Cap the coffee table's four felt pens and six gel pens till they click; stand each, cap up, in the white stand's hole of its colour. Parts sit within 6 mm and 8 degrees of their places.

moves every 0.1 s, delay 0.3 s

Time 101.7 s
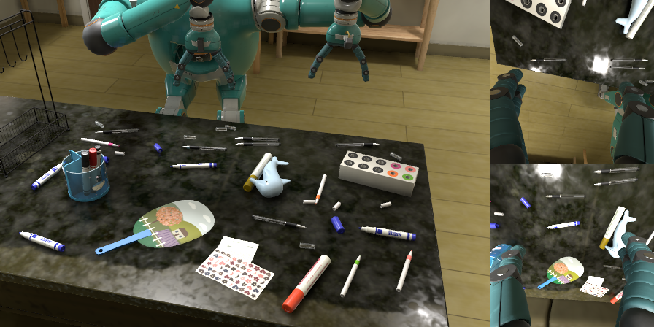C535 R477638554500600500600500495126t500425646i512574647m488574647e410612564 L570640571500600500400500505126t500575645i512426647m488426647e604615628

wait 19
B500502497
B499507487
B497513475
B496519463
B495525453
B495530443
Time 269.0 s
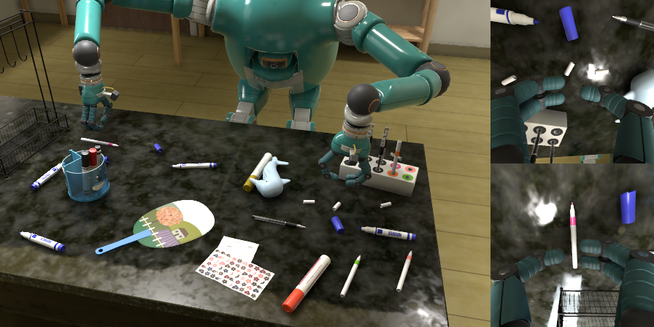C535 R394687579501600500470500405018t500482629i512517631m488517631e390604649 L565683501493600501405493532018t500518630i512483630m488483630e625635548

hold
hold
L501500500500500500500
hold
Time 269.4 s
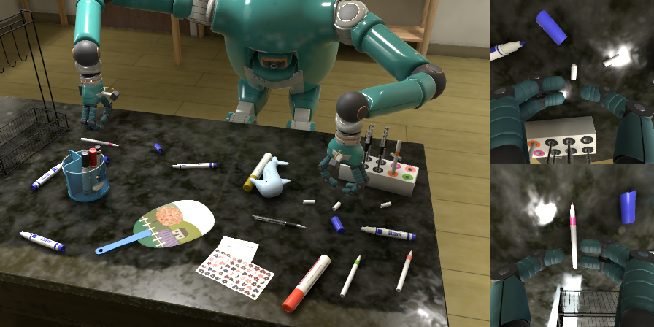C535 R394687579501600500470500405018t500482629i512517631m488517631e390604649 L565687501500600500419500558018t500518630i512483630m488483630e623635547

hold
R500505499 L499505501
R499511499 L499510502
R499518499500499501500 L499517503
R499523498 L500522503499499500500
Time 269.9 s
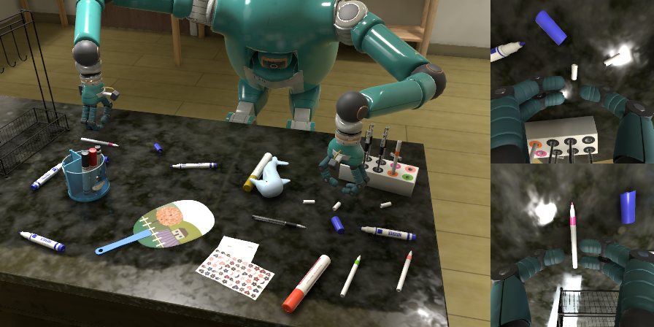C535 R394687579501600500470500405018t500482629i512517631m488517631e390604649 L565687501500600500419500558018t500518630i512483630m488483630e623635547

R499525498 L500526503
R499525500 L499526502
R500520500499500500500 L499521501
R500515500 L500515500
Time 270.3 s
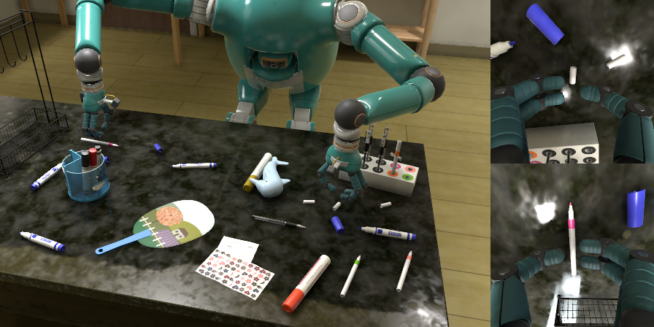C535 R394695578500600500471500404018t500482629i512517631m488517631e390603644 L565695502500600500418500558018t500518630i512483630m488483630e623639549

R500510500 L501510500
R500506499t500504500i500495500m500495500 L501507500t500496500i500504500m500504500
R500504500t500505500 L500504499t500495500
Ri500495500m500495500 L500504499i500504500m500504500
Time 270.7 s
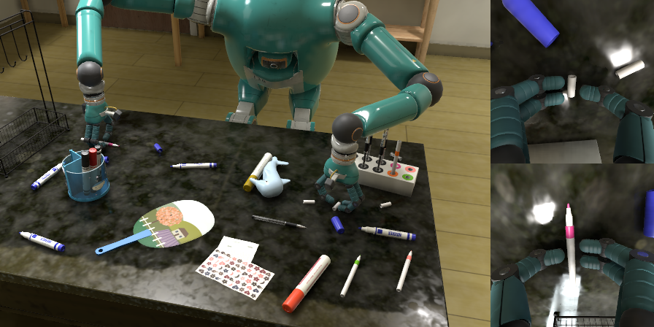C535 R393704578500600500471500404018t500482629i512517631m488517631e391603640 L565703502500600500418500558018t500518630i512483630m488483630e623642549

Rt500503500i500495500m500495500 Lt500497501i500504501m500504501
Rt500503501 Lt500498501i500504501m500504501
Rt500498501i500496501m500496501 Lt500500501i500504501m500504501
Rt500501499i500499499m500499499 Lt500499499i500502499m500501499
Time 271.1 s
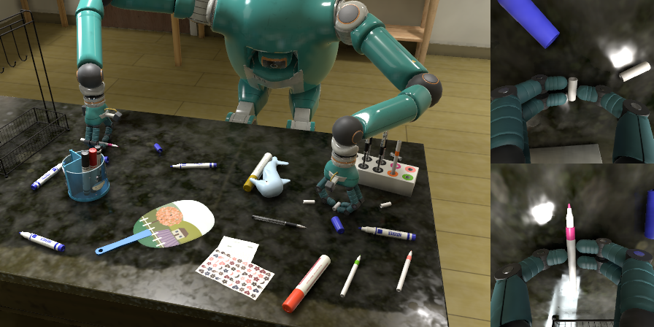C535 R393704577500600499471499404009t500486629i512512630m488512630e391603640 L565704502500600499418500558010t500513629i512487630m488487630e623642549

Rt500507495i500494496m500494496 Lt500493494i500506496m500506496
R501504502t500514492i500490494m500490494 Lt500487491i500510494m500510494
Rt500514491i500489494m500489494 Lt500486491i500511494m500511494
R500501501t500514492i500488494m500488494 L500501501i500511495m500511495
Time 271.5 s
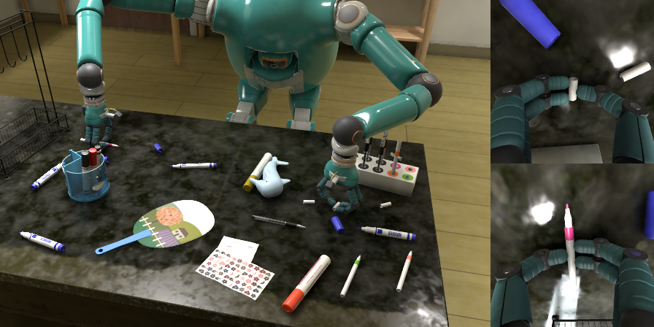C535 R393704577500600499471499404007t500486628i512510630m488510630e391603640 L565704502500600499418500558007t500513629i512489630m488489630e623642549

R500497501t500512493i500489495m500489495 L500497501t500487493
R500488501 L499488501m500511495
R502478500500499500500i500489494 L497478502500500501500t500487492i500511494
R509472496500496498500t500514491i500487493m500487493 L492469508501499503500
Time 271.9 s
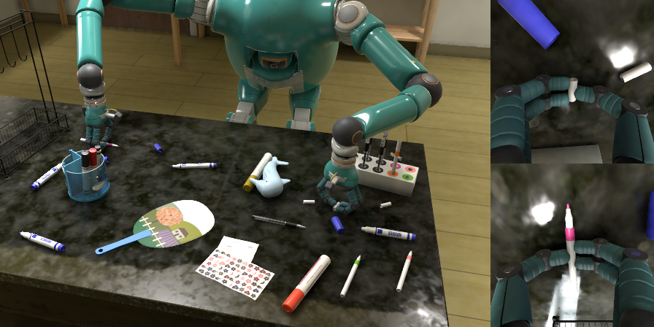C535 R393704578500600499471499404003t500489627i512509629m488509629e391603640 L565704502500600500418500558004t500511627i512490629m488490629e623642549

R518471491499493496500 L485465515502497505500
R530471486498487494500 L476464523503495509500e506488500
R542473483497481492500 L470466531504493513500
R551476479496478490500 L466469537504492515500
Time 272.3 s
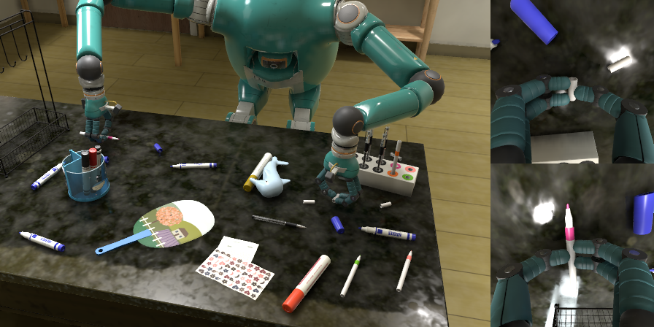C535 R396694577502600499475500403003t500489628i512509629m488509630e390603645 L562694505497600500418497557004t500511628i512490629m488490629e624638549

R554479477495477490500 L465470540505492515500
R554480477494477490500 L463470540506493515500
R553480478493477490500 L462469540507493516500
R551480478492478490500 L462469540507493516500
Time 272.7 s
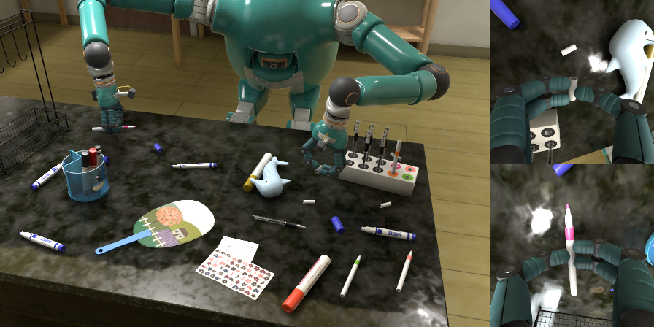C535 R415683569514599496502496400003t500489628i512508630m488508630e391601639 L549679519478598504415479548004t500511628i512490629m488490629e627636550

R550481480491479491500 L464470539508493515500
R552480480490479491500e509494476 L463470539508493515500
R554480479489479490500e511495474 L463471538508493515500
R555480477488479490500e513495472 L464472535508494515500
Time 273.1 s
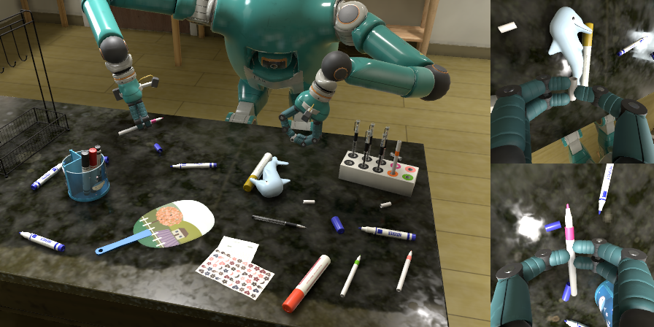C535 R438675559530595493533483407003t500489628i512508630m488508630e395597628 L532666536456590509417456535004t500511628i512490629m488490629e626637549

R555478475487479491500e515495471 L467476530508495513500
R556479477487479491500e516498470 L474481519506496510500
R557479479486480491500e517499471 L481488508504497507500
R558480479484481491500 L489495500502499504500
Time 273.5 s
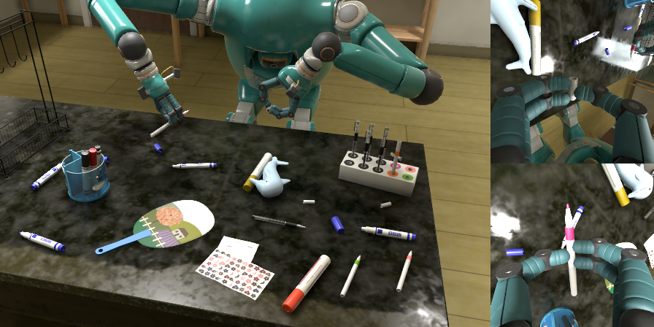C535 R462666549545589489557463427003t500489628i512508630m488508630e400595616 L516653552438577514426436521004t500511628i512490629m488490629e620640547

R557480478484481492500 L495499495
R552481481485483493500
R544483486486486493500
R534487494489490494500
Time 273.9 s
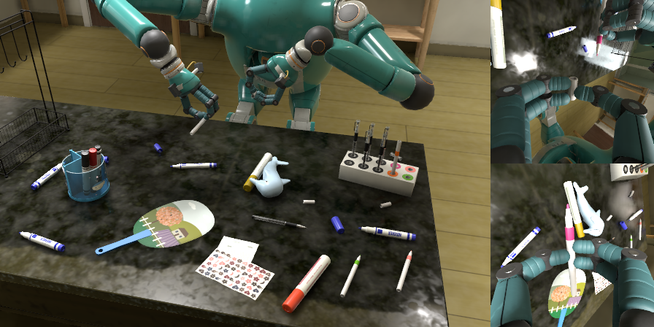C535 R487657539559580487569442456003t500489628i512508630m488508630e409594603 L509649555431571515431429515004t500511628i512490629m488490629e616642546

R524491500492493496500
R514495504495496498500
R505498506
hold
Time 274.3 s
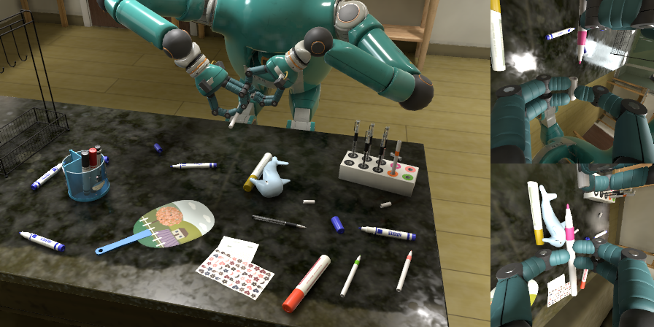C535 R504650534568572485569430481003t500489628i512508630m488508630e414595597 L509649555431571515431429515004t500511628i512490629m488490629e616642546

R499500502
R500501501
hold
hold
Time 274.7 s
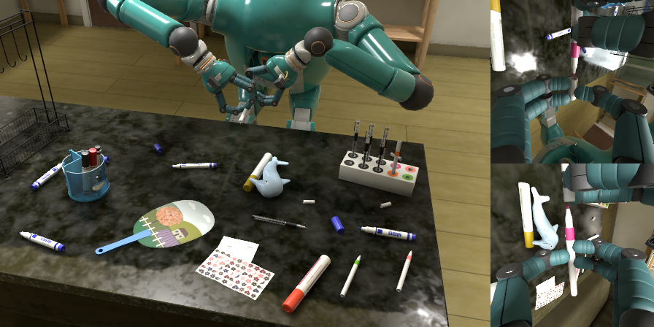C535 R507649536569571484569429485003t500489628i512508630m488508630e414595597 L509649555431571515431429516004t500511628i512490629m488490629e616642546

R501499500
hold
R501499502
R501499504
R501500505
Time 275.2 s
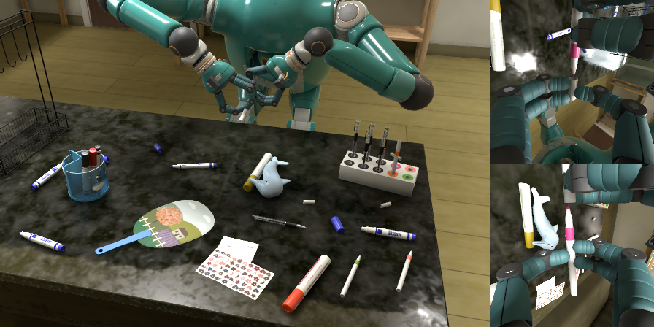C535 R507649536569571485569429485003t500489628i512508630m488508630e414595597 L509649555431571515431429515004t500511628i512490629m488490629e616642546

R501500505
R501500505
R501499506
R501499505
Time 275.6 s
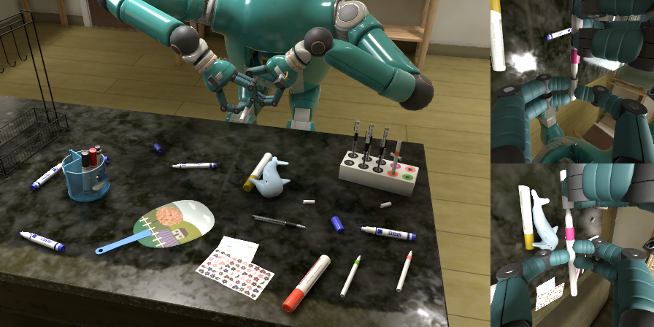C535 R508648538569571485569429485003t500489628i512508630m488508630e414594598 L509649555431571515431429515004t500511628i512490629m488490629e616642546

R501499505
R502500505 Lm500512493
R501500505
R501500505
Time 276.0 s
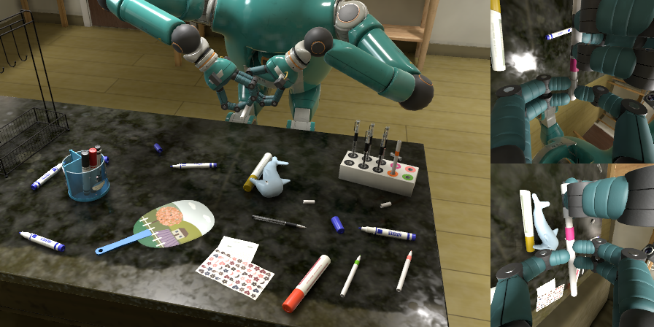C535 R508648540569571484569429485003t500489628i512508630m488508630e413594599 L509649555431571515431429516004t500511628i512490629m488490629e616642546

R501500506
R502500506
R502500506 L500500498
R501500503
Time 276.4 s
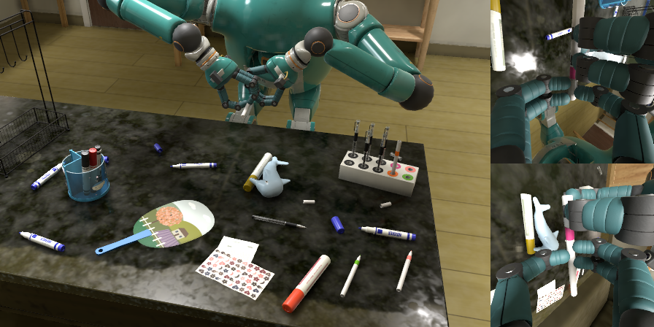C535 R508648542569571484569429485003t500489628i512508630m488508630e412593599 L509649555431571515431429516004t500511628i512490629m488490629e616642546

R501501500
R500500500 L500500500500500500500
R500500501
hold
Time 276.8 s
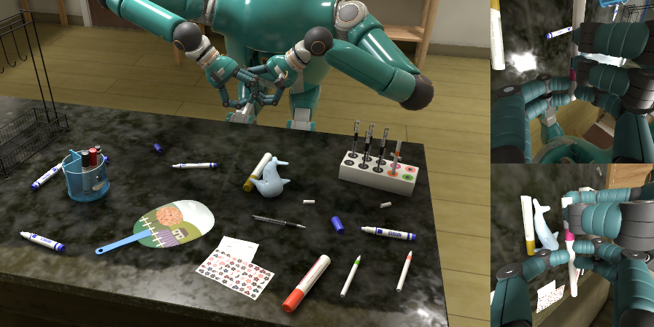C535 R509648543569571484569429485003t500489628i512508630m488508630e412593600 L509649555431571515431429516004t500511628i512490629m488490629e616642546

hold
hold
hold
hold
hold
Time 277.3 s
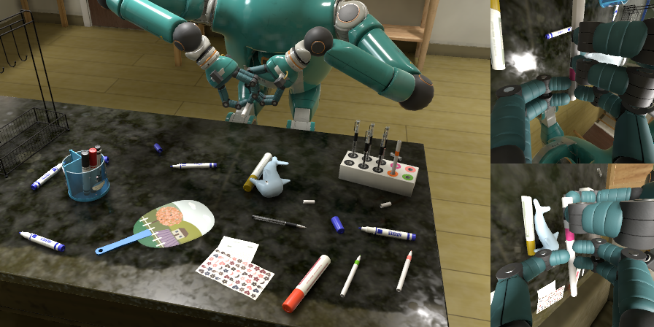C535 R509648543569571485569429485003t500489628i512508630m488508630e412593600 L509649555431571516431429516004t500511628i512490629m488490629e616642546

hold
R500500499
R500500498
R500500498
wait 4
R500500499 Lt500493496i500506498m500506497
Lt500499500i500501500m500501500
Lt500502500i500499500m500499500
Lt500503500i500497500m500497500
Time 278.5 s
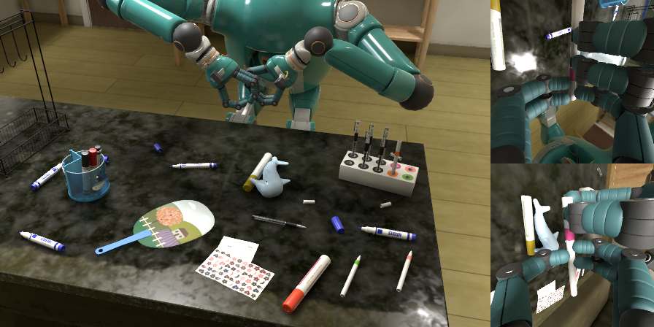C535 R509648542569571485569429485003t500489628i512508630m488508630e413593599 L509649555431571515431429516004t500511628i512490629m488490629e616642546

Lt500504499i500496499m500496499
Lt500507500i500492500m500492500
hold
Lt500504501
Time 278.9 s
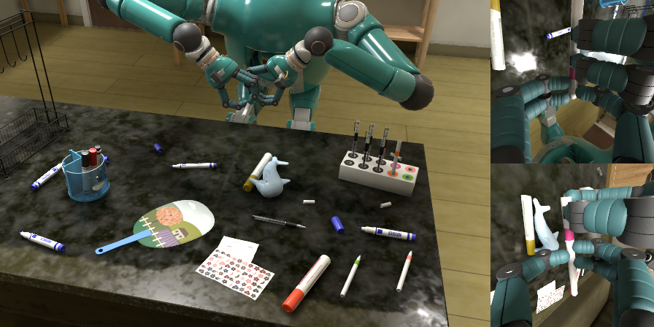C535 R509648542569571484569429485003t500488628i512508630m488508630e413593599 L509648555431571516431429516008t500513629i512488630m488488630e616642546

L500500500i500498501m500498501
hold
hold
hold
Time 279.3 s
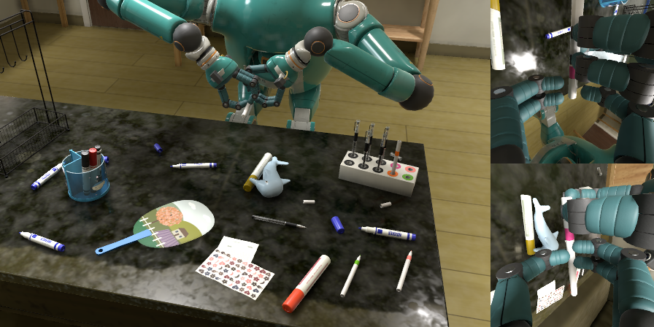C535 R509648542569571485569429485003t500488628i512508630m488508630e413593599 L509649555431571516431429516022t500520629i512481630m488481630e616642546

L502497499
L506493499
L515490496499501499500t500498500i500501500m500501500
L525489492497503498500t500495499i500503499m500503499
L536490487494506495500t500498499i500501499m500501499
L545492482491508493500t500496499i500503499m500503499
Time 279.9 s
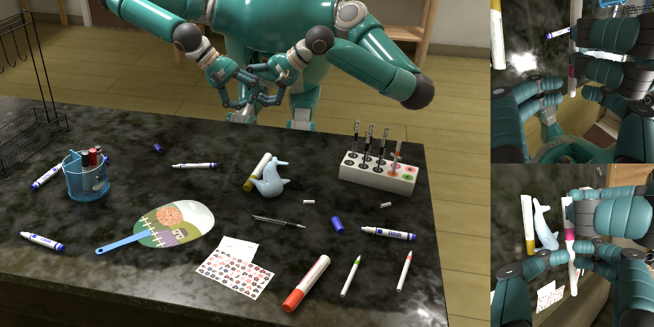C535 R509648542569571485569429485003t500488628i512508630m488508630e413593599 L511647555431571516431429516022t500520629i512481631m488481631e618640546

L553495479490511491500t500501501i500500501m500500501
L558497478489513490500i500500501m500500501
L559499478489513489500
L558500477489514489500
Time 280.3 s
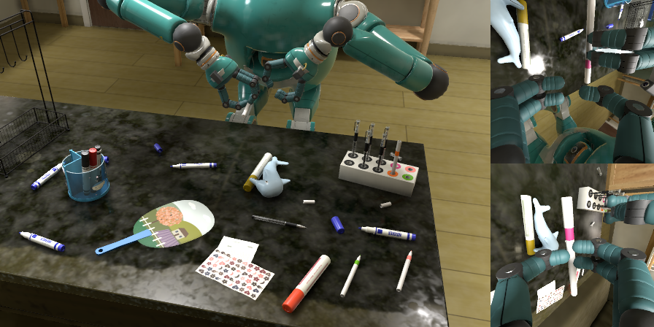C535 R509648542569571485569429485003t500488628i512508630m488508630e413593599 L528643548438577514428437530016t500516629i512483630m488483630e631633552

L556504475489514489500
L552513474490514489500
L547524473491515488500
L541534471491515488500
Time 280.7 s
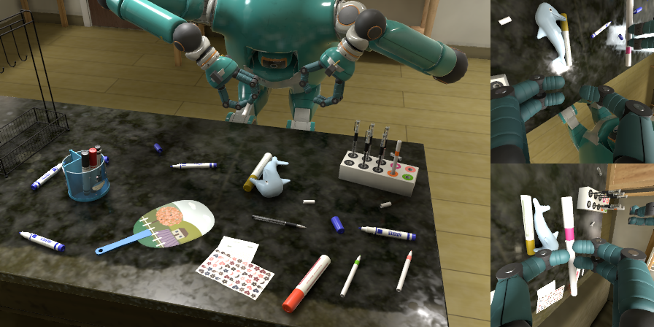C535 R509648542569571485569429485003t500488628i512508630m488508630e413593599 L553643538453587511428455553018t500518630i512483631m488483631e642625560

L536541470492515488500
L532543471493515488500
L530542472494515489500
L531544471494515488500
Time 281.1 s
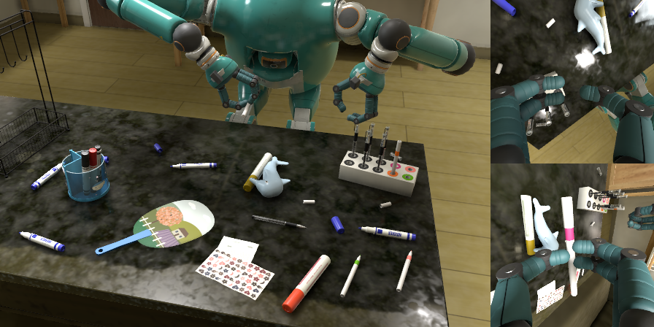C535 R509648542569571485569429485003t500488628i512508630m488508630e413593599 L573654526470595507436474573018t500518630i512483631m488483631e646626564

L532544472494515488500
L529542473495515489500
L523535477496512491500
L516525484497508493500
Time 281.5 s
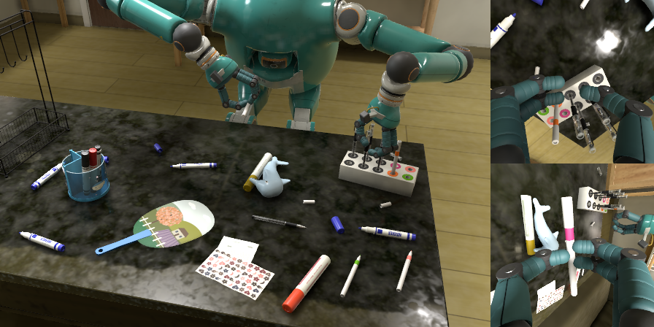C535 R509648542569571485569429485003t500488628i512508630m488508630e413593599 L587673514487599504452490587018t500518630i512483631m488483631e645631564

L510513491498504496500
L503505496499502498500
hold
L500500500500500500500
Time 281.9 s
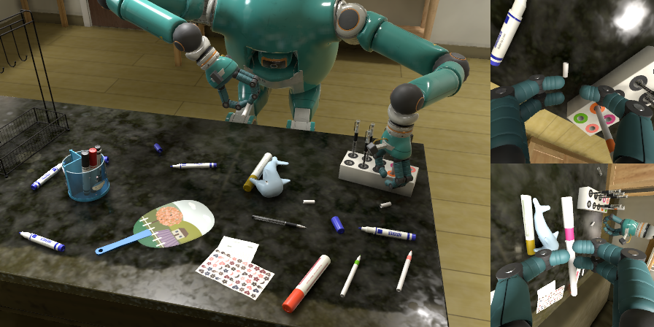C535 R509648542569571485569429485003t500488628i512508630m488508630e413593599 L597686505500600501465499594018t500518630i512483631m488483631e643634563

L500500500
hold
L499503500
L500507499
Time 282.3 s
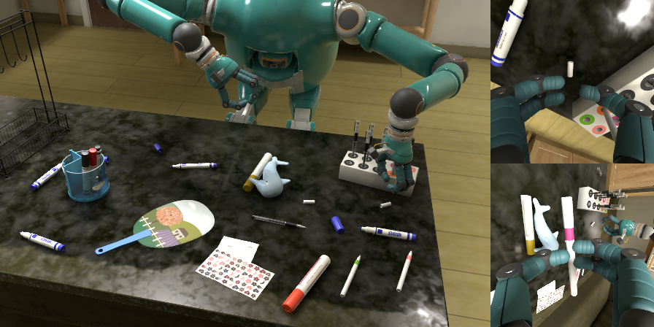C535 R509648542569571485569429485003t500488628i512508630m488508630e413593599 L597686505500600500466500594018t500518630i512483631m488483631e643634563

L500514498
L500521498
L499526498
L499527498
